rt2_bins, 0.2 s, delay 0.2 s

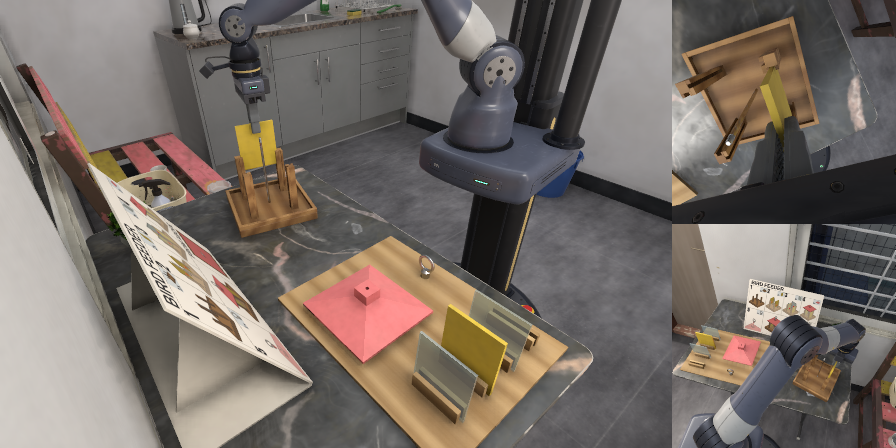R 458 -363 202, 0 0 -100, -34 -94 0, 5. Base. Camera 925 451 545, -54 -62 -57, -74 68 -4

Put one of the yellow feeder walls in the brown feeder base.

0 129 128 124 128 128 128 255 128 128 128
